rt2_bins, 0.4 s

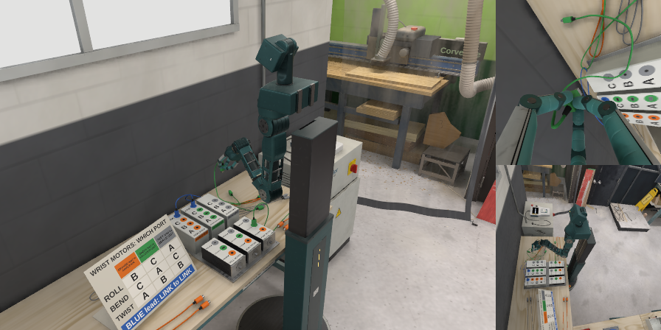R 453 -91 281, 51 11 -85, -46 87 -16, 10, tips 0 -19 150, -1 -1 149, -17 10 150. Base. Camera -755 1187 1252, 56 -68 -48, -78 -63 -2

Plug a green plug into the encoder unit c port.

0 131 167 105 127 135 124 255 128 128 128 128 128 128 128 128 128 128 128 128
